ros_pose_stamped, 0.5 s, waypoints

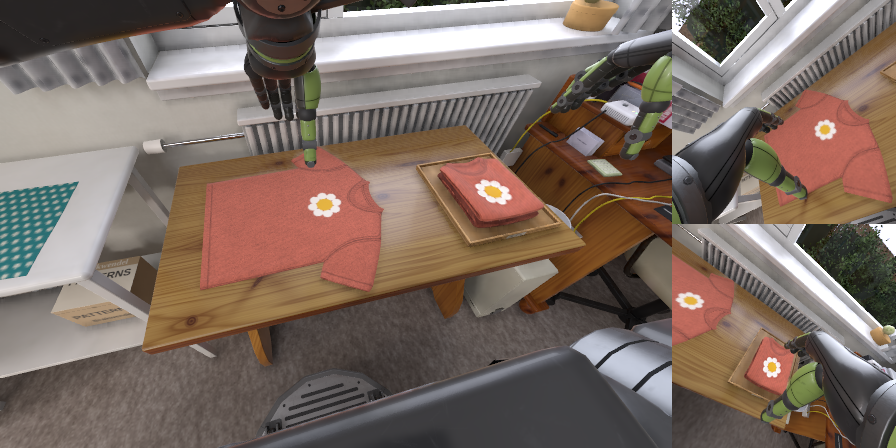R 327 -451 309, 0 3 -100, 100 -4 0, 96, tips 15 -12 123, 21 106 124, 4 106 125, -13 107 122, -28 104 102. L 423 -55 302, 0 0 -100, -100 0 0, 96, tips 15 12 123, 21 -106 124, 4 -106 125, -13 -107 122, -28 -104 102. Base. Head -14 52. Camera 94 -21 507, 60 -15 -78, -25 -97 0
right_pose: {position: {x: 0.3274, y: -0.4505, z: 0.3091}, orientation: {x: -0.720, y: -0.694, z: -0.011, w: 0.013}}
right_gripper: {position: 0.0960}
right_thumb: {thumb_x: 0.0150, thumb_y: -0.0120, thumb_z: 0.1231}
right_index: {index_x: 0.0211, index_y: 0.1056, index_z: 0.1242}
right_middle: {middle_x: 0.0040, middle_y: 0.1063, middle_z: 0.1253}
right_ring: {ring_x: -0.0125, ring_y: 0.1067, ring_z: 0.1216}
right_little: {little_x: -0.0281, little_y: 0.1044, little_z: 0.1022}
left_pose: {position: {x: 0.4226, y: -0.0554, z: 0.3020}, orientation: {x: 0.707, y: -0.707, z: -0.001, w: 0.000}}
left_gripper: {position: 0.0960}
left_thumb: {thumb_x: 0.0151, thumb_y: 0.0120, thumb_z: 0.1231}
left_index: {index_x: 0.0211, index_y: -0.1057, index_z: 0.1242}
left_middle: {middle_x: 0.0040, middle_y: -0.1062, middle_z: 0.1253}
left_ring: {ring_x: -0.0125, ring_y: -0.1069, ring_z: 0.1216}
left_little: {little_x: -0.0281, little_y: -0.1044, little_z: 0.1022}
base: {forward: 0.0000, left: 0.0000, turn_left: 0.000}
head: {pan: -0.248, tilt: 0.900}

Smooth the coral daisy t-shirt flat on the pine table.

right_pose: {position: {x: 0.3641, y: -0.4676, z: 0.2461}, orientation: {x: -0.767, y: -0.632, z: -0.069, w: 0.088}}
left_pose: {position: {x: 0.4224, y: -0.0554, z: 0.3020}, orientation: {x: 0.707, y: -0.707, z: 0.000, w: 0.000}}
base: {forward: -0.0001, left: 0.0001, turn_left: 0.000}
